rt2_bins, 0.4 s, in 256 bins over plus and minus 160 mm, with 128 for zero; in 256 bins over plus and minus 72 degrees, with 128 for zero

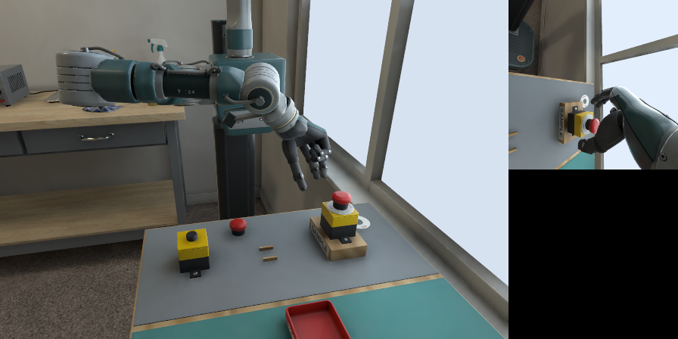R 443 75 146, 42 24 -88, -70 70 -14, 75, tips 15 2 124, 24 92 126, 6 91 125, -10 41 66, -21 39 60. Base. Camera 1019 -175 465, -88 19 -44, 22 98 0

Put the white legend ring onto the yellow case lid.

0 119 207 123 122 127 157 56 128 128 128 128 128 128 128 128 128 128 128 128 128 128 128 128 128 128
